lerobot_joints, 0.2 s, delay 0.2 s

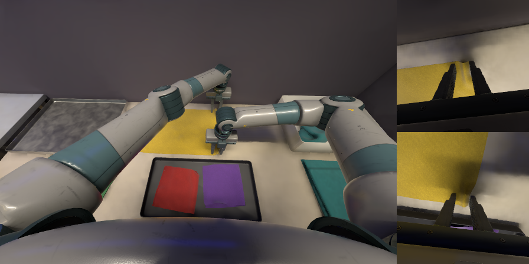R joints 70 29 -99 119 -114 81 -87, 454 -82 13, 0 2 -100, -1 -100 -2, 33. L joints 70 -13 -77 31 63 -81 43, 736 -85 13, 4 2 -100, -1 -100 -2, 32. Torso joints 748. Base. Camera 126 1 662, 57 2 -82, 3 -100 0
{"right_j1.pos": 70.4, "right_j2.pos": 29.2, "right_j3.pos": -98.7, "right_j4.pos": 119.0, "right_j5.pos": -114.3, "right_j6.pos": 81.5, "right_j7.pos": -87.0, "right_grip.pos": 25, "left_j1.pos": 70.5, "left_j2.pos": -12.5, "left_j3.pos": -77.1, "left_j4.pos": 31.0, "left_j5.pos": 63.1, "left_j6.pos": -81.2, "left_j7.pos": 42.9, "left_grip.pos": 25, "t1.pos": 748.3, "forward.pos": 0.0, "left.pos": 0.0, "turn_left.pos": 0.0}

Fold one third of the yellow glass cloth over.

{"right_j1.pos": 70.1, "right_j2.pos": 28.0, "right_j3.pos": -99.0, "right_j4.pos": 118.3, "right_j5.pos": -114.7, "right_j6.pos": 81.8, "right_j7.pos": -86.4, "right_grip.pos": 17, "left_j1.pos": 70.0, "left_j2.pos": -11.0, "left_j3.pos": -76.8, "left_j4.pos": 32.9, "left_j5.pos": 63.2, "left_j6.pos": -81.1, "left_j7.pos": 43.0, "left_grip.pos": 18, "t1.pos": 747.6, "forward.pos": 0.0, "left.pos": -0.1, "turn_left.pos": 0.0}
